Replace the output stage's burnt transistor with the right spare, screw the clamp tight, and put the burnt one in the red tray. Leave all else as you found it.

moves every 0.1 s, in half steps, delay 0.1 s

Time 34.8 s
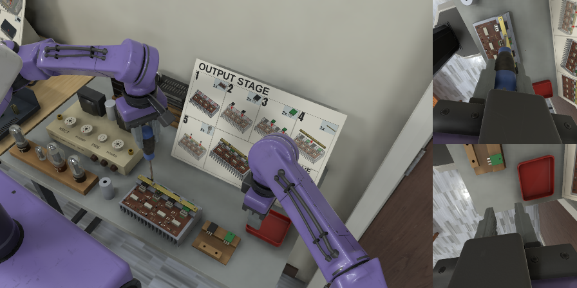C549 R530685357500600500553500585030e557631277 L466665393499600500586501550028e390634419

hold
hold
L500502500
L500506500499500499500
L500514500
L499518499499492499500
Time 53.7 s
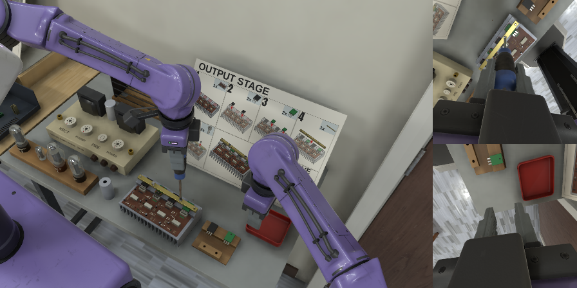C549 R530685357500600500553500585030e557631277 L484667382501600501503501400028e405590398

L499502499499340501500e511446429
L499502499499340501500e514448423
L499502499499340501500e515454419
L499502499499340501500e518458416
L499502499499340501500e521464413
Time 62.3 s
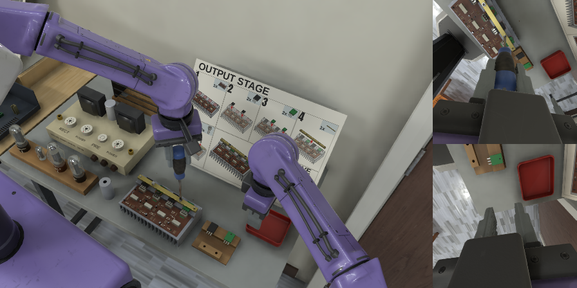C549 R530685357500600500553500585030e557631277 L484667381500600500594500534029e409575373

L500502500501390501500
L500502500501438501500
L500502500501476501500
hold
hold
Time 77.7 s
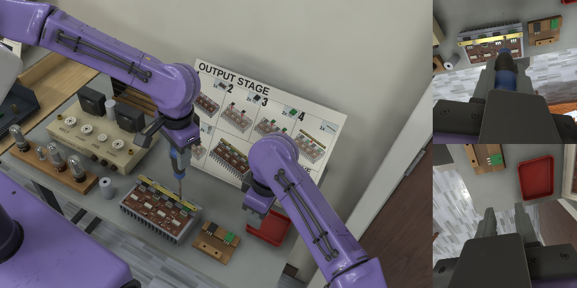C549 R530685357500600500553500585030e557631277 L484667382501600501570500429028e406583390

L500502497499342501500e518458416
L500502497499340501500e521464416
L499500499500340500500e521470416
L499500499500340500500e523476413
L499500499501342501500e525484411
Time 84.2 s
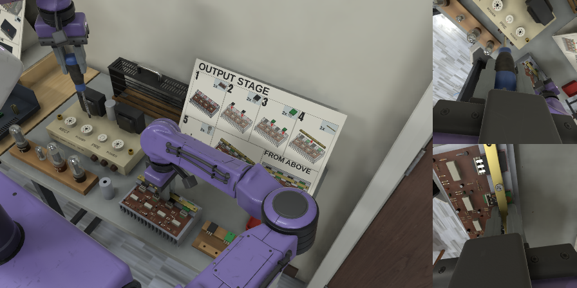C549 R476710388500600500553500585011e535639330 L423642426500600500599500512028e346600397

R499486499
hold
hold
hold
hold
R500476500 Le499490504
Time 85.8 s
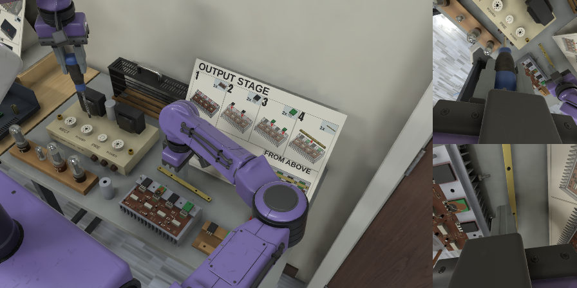C549 R485712403500600499553501585000e531640334 L423642426500600501599500512028e345599398

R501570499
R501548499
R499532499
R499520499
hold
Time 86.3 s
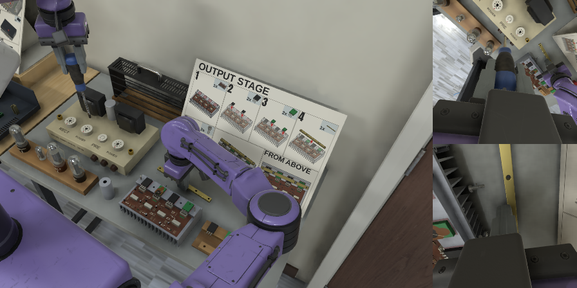C549 R485723403500600500553500585000e530647334 L423642426500600501599500512028e345599398

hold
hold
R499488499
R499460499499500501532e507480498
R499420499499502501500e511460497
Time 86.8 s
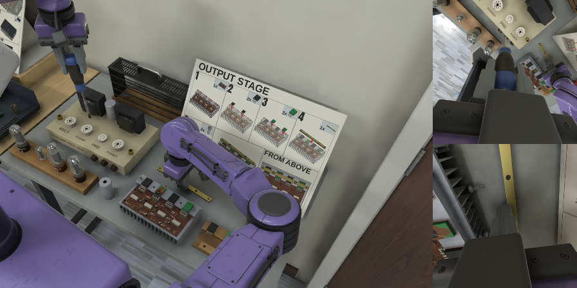C549 R485723403500600500553500585000e530646334 L423642426500600501599500512028e345599398

R497394497500508500500e513444495
R493398493500526500500e508438500
R485420486500546500500e506442497
R479446481500568500500e500446500
R475464480499580501500e497450500
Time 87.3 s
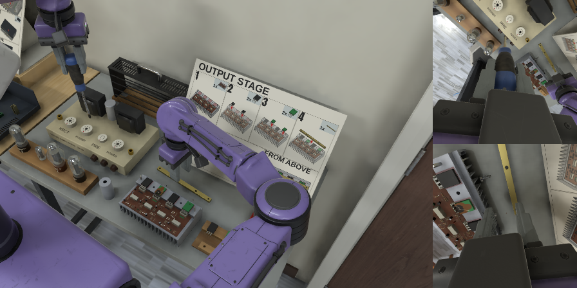C549 R484705401500600500566500575032e532637333 L423642426500600501599500512028e345599398

R475474477499588501500e496456502
R472480477499594501500e493456502
R472486474500596500500e490456502
R469488474500598500500e487456502 L500500500
R471490473500598500500e487454502
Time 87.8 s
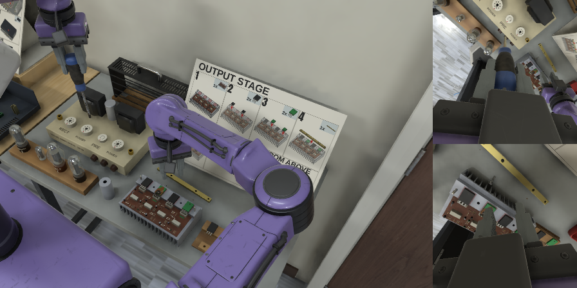C549 R479701396500600500597500523032e531627333 L423642426500600500599500512028e345599398

R471488473499600501500e485452502
R472488474499600501500e483452501
R472490474499594501500e480454501
R480492484500568500500e486468501
R488494489500538500500e492482500
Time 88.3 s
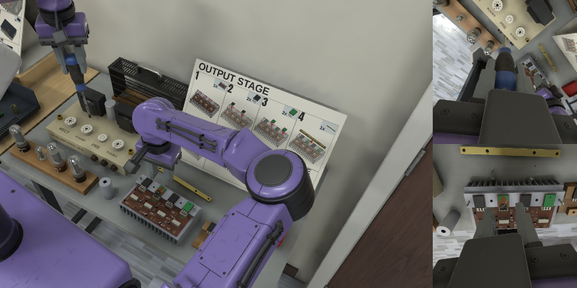C549 R473698390500600500590500457032e528618333 L423642426500600500599500512028e345599398

R496498496e497494500
hold
hold
hold
R500524500
R501550501
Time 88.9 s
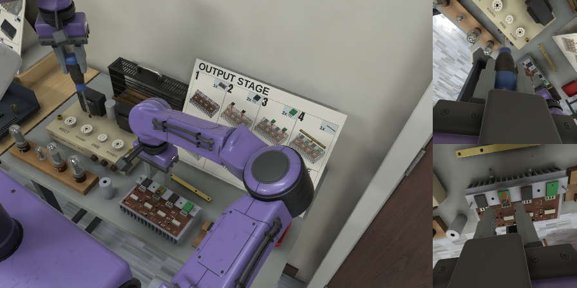C549 R472698389500600500585500447032e527615333 L423642426500600500599500512028e345599398

R500572503e496540516
R500574503e496542516
R499558501e498536511
R500536500
R499518499
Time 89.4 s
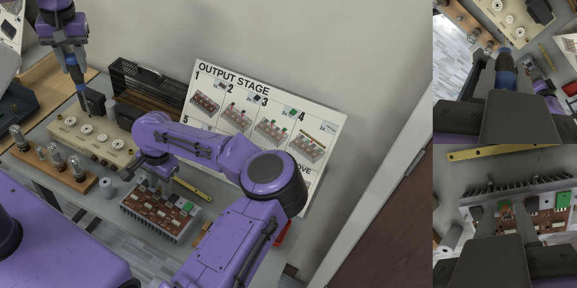C549 R472709390500600500585500447032e526622336 L423642426500600500599500512028e345599398

hold
hold
R500500500500500500468
hold
hold
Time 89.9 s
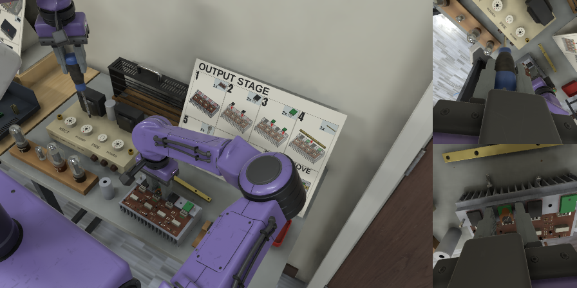C549 R472712390500600500585500447019e526623336 L423642426500600501599500512028e345599398

hold
hold
hold
R500492500
R501480499
R503450497
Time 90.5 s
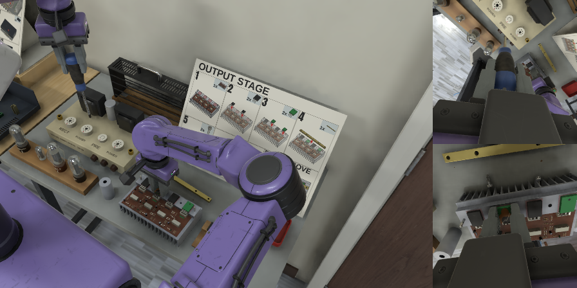C549 R472711390500600500585500447019e526623336 L423642426500600500599500512028e345599398

R513424495e513460480
R542424487e532462462
R580444478e554474444
R616472468e572490425
R641488462e580500413
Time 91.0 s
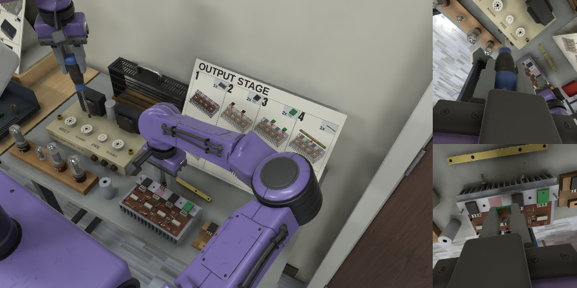C549 R479699388500600500585500447019e530617331 L423642426500600500599500512028e345599398

R653498459e580508405
R655502458e572512401
R655504458e564518401
R657506460e554522403
R655516458e547526408
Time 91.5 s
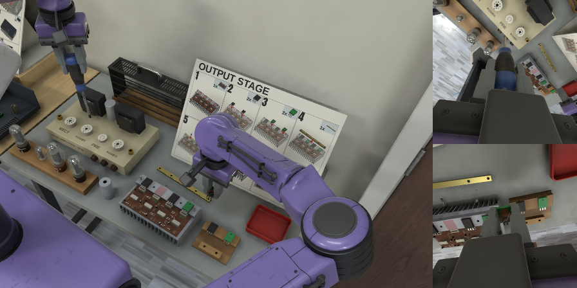C549 R509699380499600500585501447019e546618312 L423642426500600500599500512028e345599398

R654530457499496499500e539532414
R651544457499494499500e532538424
R640552460499494499500e524540435
R601540470
R556524484
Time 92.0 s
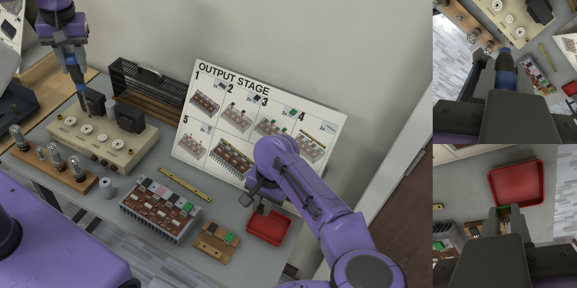C549 R539705372499600500586501450019e554624295 L423642426500600501599500512028e345599398

R521508495501498499500
hold
hold
R500500500500500500500
R500514500
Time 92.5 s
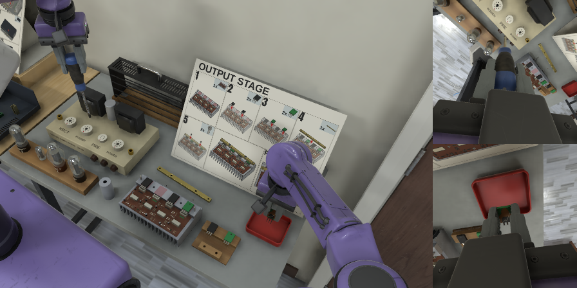C549 R543707371500600500587500450019e555626292 L423642426500600500599500512028e345599398

R499538504
R499560507
R498574511
R499570510e497532524
R499554507e498528517
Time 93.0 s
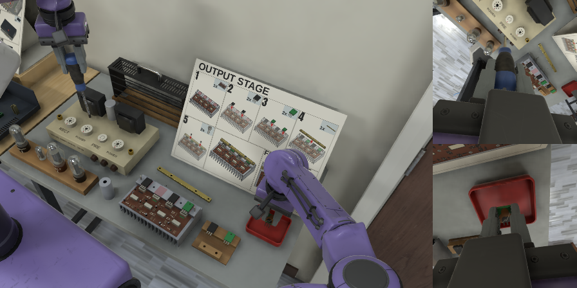C549 R543717372500600499587500450019e554629295 L423642426500600501599500512028e345599398

R499534504
hold
hold
hold
hold
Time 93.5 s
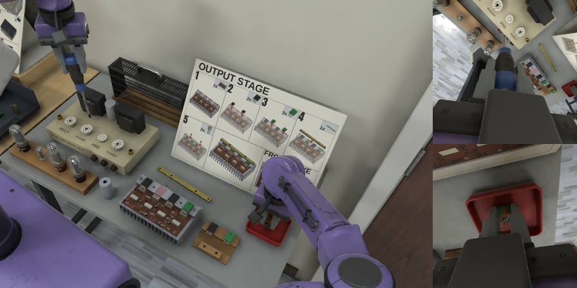C549 R543722373500600500587500450019e554633298 L423642426500600501599500512028e345598398

R499504499500500500515
hold
hold
hold
R500490500
R497452500
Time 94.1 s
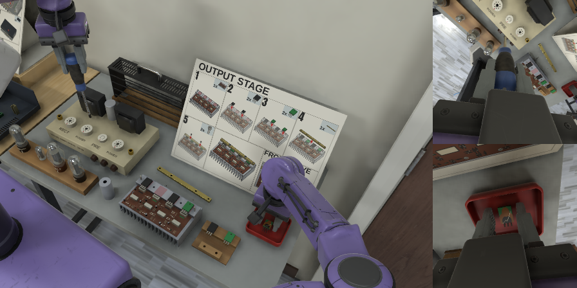C549 R543723373500600500587500450034e554633298 L423642426500600500599500512028e345599398

R490416496
R466408487e502460474
R438428473
R414458461
R399476453
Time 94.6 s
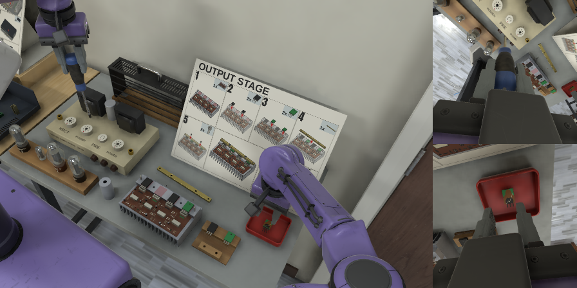C549 R539710372500600500587500450034e554627294 L423642426500600500599500512028e345599398

R390488451e500484494
R392492452e499486501
R421494465e497492503
hold
hold
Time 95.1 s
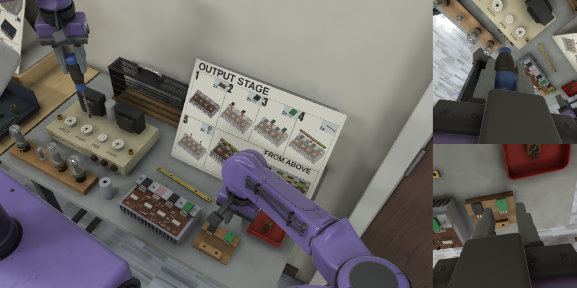C549 R519707363500600500587500450034e554623293 L423642426500600500599500512028e345598398

hold
R499500499
hold
R499512499500500500503
R499536499
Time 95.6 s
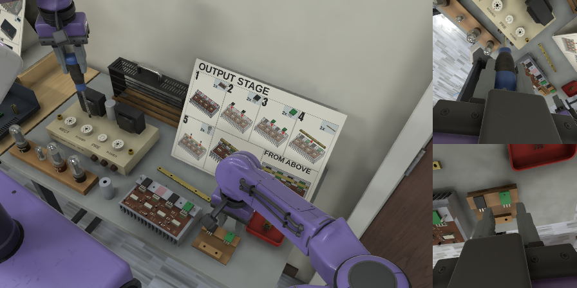C549 R517706362500600500587500450034e554623293 L423642426500600501599500512028e345599398

R500560497500500500495
R500574497
R501566496e502534513
R500548497
R499528499
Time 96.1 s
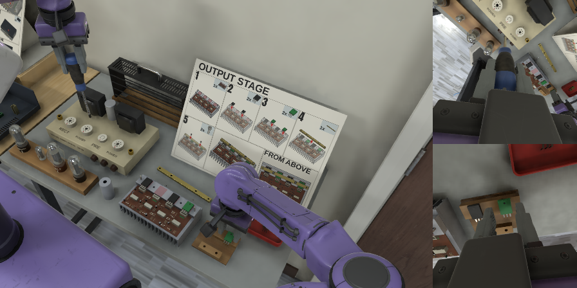C549 R517717361500600500587500450032e554627295 L423642426500600501599500512028e345599398

hold
hold
hold
R500500500500500500468
hold
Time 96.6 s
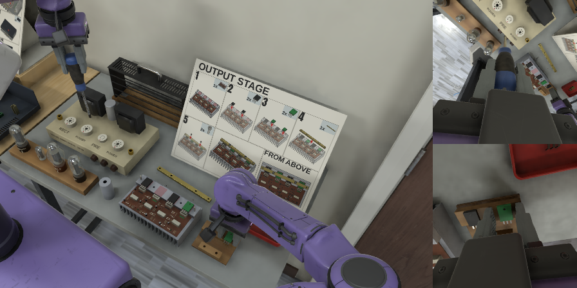C549 R517720361500600500587500450032e554629296 L423642426500600500599500512028e345599398

hold
hold
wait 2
R500460500
R499424501
R490400507e497456486
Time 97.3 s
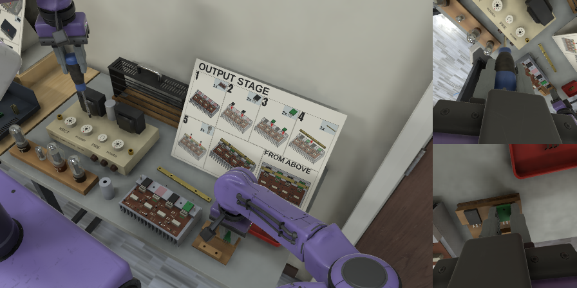C549 R517718361500600500587500450019e554629296 L423642426500600500599500512028e345599398

R474406514
R443434535
R412462557499502501500e465470591
R387486575e451480621
R373496582500504500500e439488628
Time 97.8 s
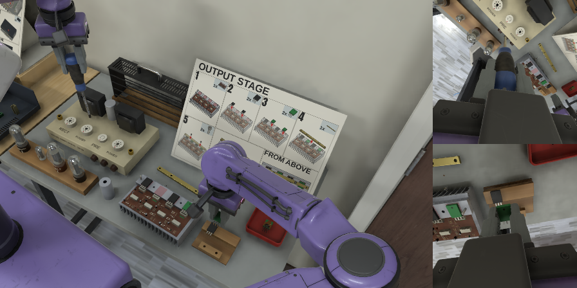C549 R508703367500600500587500450019e552620300 L423642426500600501599500512028e345599398

R366498583e426494628
R365500582501504501500e416498621
R367500582e410504613
R378508576501504501500e409510598
R407524556e429520574
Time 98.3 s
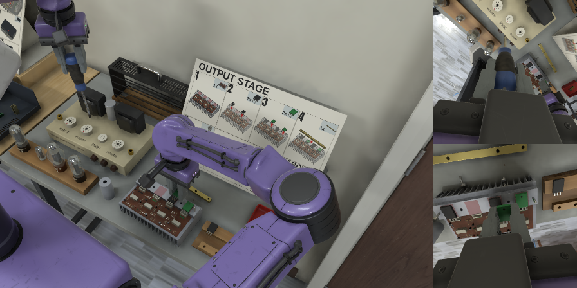C549 R482703384500600499585499448019e537618325 L423642426500600501599500512028e345599398

R442540533e455528546
R474536517
R493524505
hold
hold
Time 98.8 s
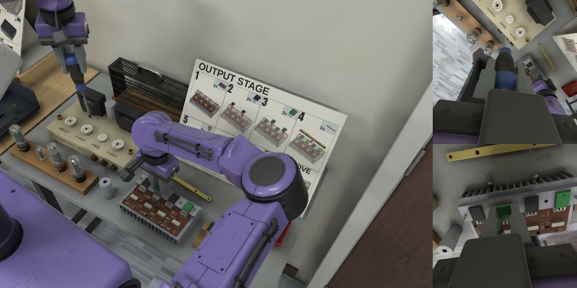C549 R472708390500600499585500447019e527622336 L423642426500600501599500512028e345599398

hold
hold
R497504497
R496508496
R494512497
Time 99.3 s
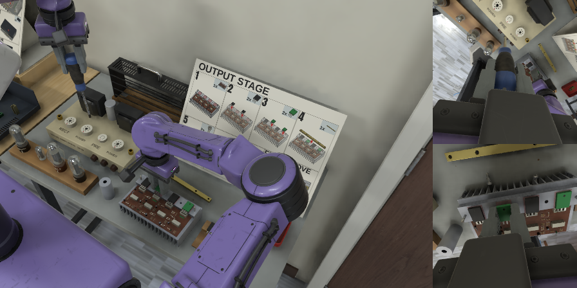C549 R472709389500600499585500447019e527623335 L423642426500600501599500512028e345599398

R496514499
R499514499
R500514500
hold
R499510499
